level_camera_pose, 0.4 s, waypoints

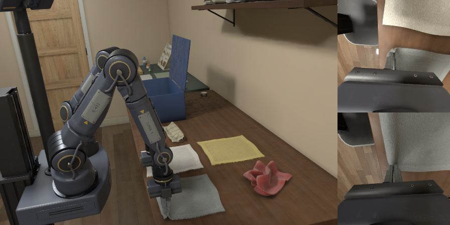R -63 677 888, 0 100 0, 98 0 21, 4. L -104 676 1098, 0 100 0, 98 0 21, 5. Base. Camera 711, -3 33 94, 100 8 0
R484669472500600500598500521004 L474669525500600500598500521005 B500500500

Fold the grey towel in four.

R488664472500600500598500521002 L477664525499600500598500521000
